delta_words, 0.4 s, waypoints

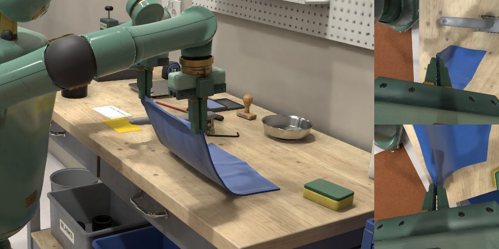R 45 394 1212, 8 100 1, 89 -8 44, 5. L -85 396 1464, 3 100 -1, 90 -2 44, 4. Camera 1459, 2 31 95, 100 -5 0

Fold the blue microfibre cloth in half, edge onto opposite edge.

R right 14 down 11 away 6 tipaway 0 close 5 L right 16 down 10 away 7 tipaway 0 close 4
